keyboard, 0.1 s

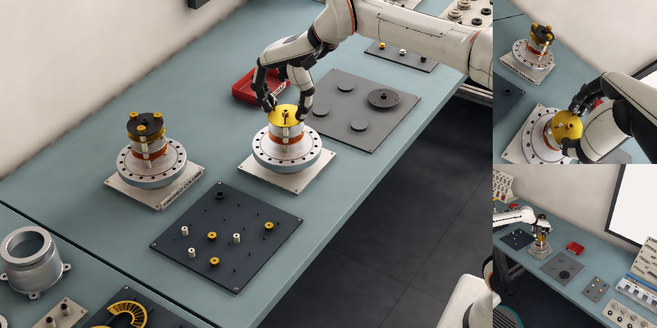R 32 932 1251, 0 100 0, -81 0 59, 54, tips 21 29 176, 33 103 177, 9 106 177, -14 60 84, -30 56 76. Base. Camera 1079, -3 66 75, 100 5 0

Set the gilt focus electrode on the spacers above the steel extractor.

> r1 z19 thumb 0 -1 0
